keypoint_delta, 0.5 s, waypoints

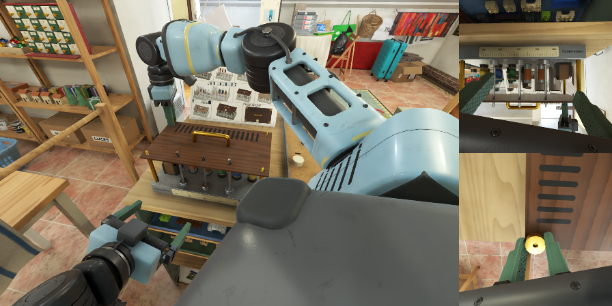R -189 319 552, 1 100 0, 7 0 -100, 25. L -148 370 225, 21 45 87, -92 -20 33, 110. Base. Head -55 40. Camera 1325, 0 64 77, 100 0 0

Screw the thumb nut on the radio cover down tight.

R500500501524500488477500508 B500500500 E500500
